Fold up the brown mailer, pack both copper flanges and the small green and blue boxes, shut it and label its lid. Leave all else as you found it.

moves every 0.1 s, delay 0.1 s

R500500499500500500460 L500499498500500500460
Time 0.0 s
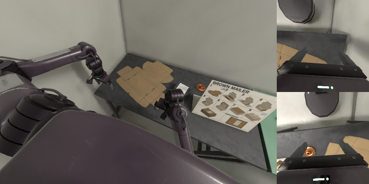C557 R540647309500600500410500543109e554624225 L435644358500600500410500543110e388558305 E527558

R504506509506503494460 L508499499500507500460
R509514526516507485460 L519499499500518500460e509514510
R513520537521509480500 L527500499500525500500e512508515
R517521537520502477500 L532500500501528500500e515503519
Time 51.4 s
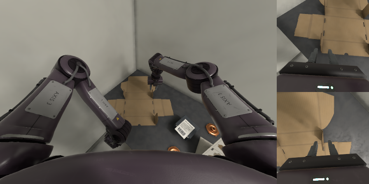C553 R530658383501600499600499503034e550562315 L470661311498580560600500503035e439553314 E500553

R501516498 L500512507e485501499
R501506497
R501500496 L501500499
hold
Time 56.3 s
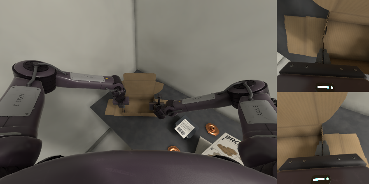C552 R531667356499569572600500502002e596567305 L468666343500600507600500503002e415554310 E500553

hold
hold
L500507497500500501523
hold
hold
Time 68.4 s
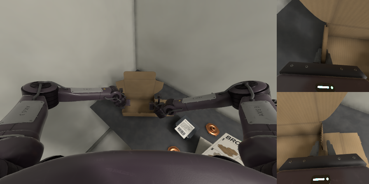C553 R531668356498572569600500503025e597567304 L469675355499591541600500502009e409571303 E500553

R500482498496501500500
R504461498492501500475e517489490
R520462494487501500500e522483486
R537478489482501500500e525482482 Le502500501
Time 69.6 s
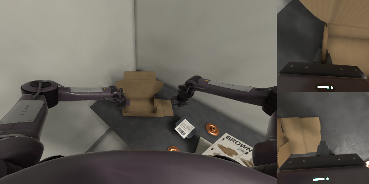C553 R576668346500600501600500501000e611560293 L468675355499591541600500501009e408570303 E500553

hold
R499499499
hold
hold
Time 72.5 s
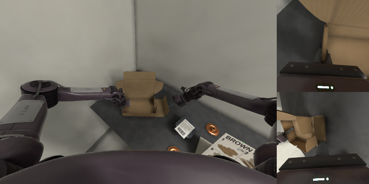C553 R557666347438579500579562500000e616567285 L468675355499591541600500501009e408570303 E500553

R498524499500500497500
R498521500500500496500
R497512500
R496502499
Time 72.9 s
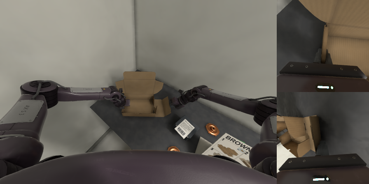C553 R556675347441581499581559500000e613571288 L468675355499591541600500501009e408570303 E500553

R494488501501500501500
R490477502501500503522
R489474501502502503500e507489496
R487477500505504503540
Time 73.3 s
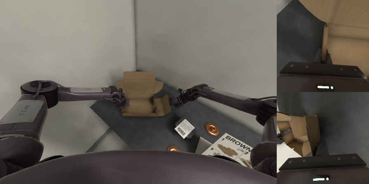C553 R553667347439579501579561500000e615568286 L468675355499591541600500501009e408570303 E500553

R484482499507505501540
R481486498508505501540
R483490499505503502540
R493498498501502501528
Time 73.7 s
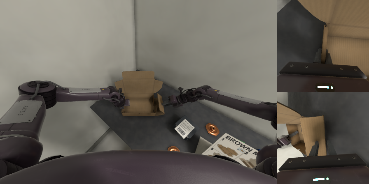C553 R547662347438578513578562500043e619566280 L468675355500591541600500501009e408570304 E500553

hold
hold
hold
hold
R506504500497497500466
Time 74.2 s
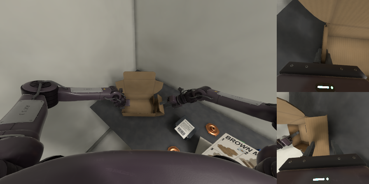C553 R547662347438577513578563500055e620566280 L468675355499591541600500501009e408570303 E500553

R513509500493494499460
R514513500492494496460
R512517500494496492460
R511522500497498487460
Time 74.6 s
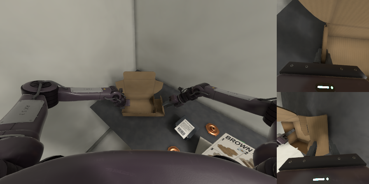C553 R553667347442581501581558500026e615567286 L468675355499591541600500501009e408570303 E500553

R511523500499499484500
R507515499499500489500
hold
hold
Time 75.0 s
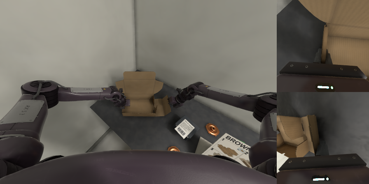C553 R556673347454589499589546500000e612568290 L468675355499591541600500501009e409570303 E500553

hold
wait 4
R499499499
hold
hold
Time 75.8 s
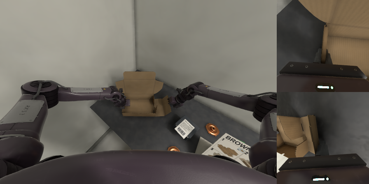C553 R556673347455589499589545500000e612568290 L468675355499591541600500501009e409570303 E500553

R498505498
R496509497
R493506498
R491501500
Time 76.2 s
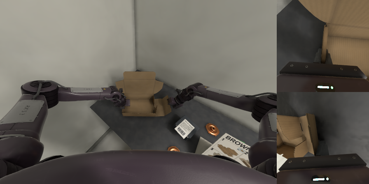C553 R555676347455589499589545500000e611569290 L468675355499591541600500501009e409570303 E500553

R492498500
R494497499
R494494500
R493491500
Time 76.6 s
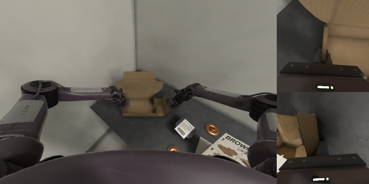C553 R552675347455589499589545500000e611569291 L468675355499591541600500501009e408570303 E500553

R490488501
R488488501501501500500
R484488500502501501500
R483489499503501502500
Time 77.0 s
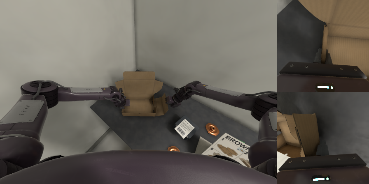C553 R550670347456590501590544499000e611567290 L468675355499591541600500502009e408570303 E500553

R484491499503501503500
R486494500
hold
hold
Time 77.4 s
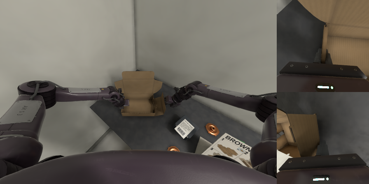C553 R549668347455589503589545498000e613567289 L467675355501591541600499501009e406570303 E500553

R487494500502499503500
R486491501503499504500
R483490501504500506500
R480489501505501507500
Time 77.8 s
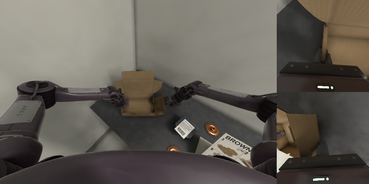C553 R548667347454589505589546499000e614566287 L467675355502591541600498501009e406569302 E500553

R477488500505501508500
R473487500505501509500
R470488500504501509500
R469488500504500508500
